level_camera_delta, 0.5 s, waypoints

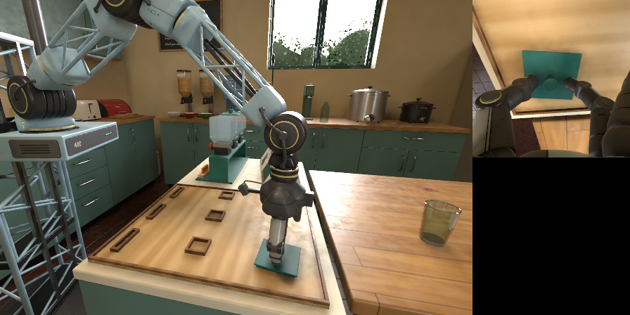R 107 349 433, 1 100 -1, 35 0 94, 41, tips 0 -33 176, 30 122 159, 0 31 178, -30 125 157. Base. Camera 394, 0 28 96, 100 -1 0

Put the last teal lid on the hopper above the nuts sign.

R500499500500499500474t500511500i500503497m500489500r500501500 B500500500
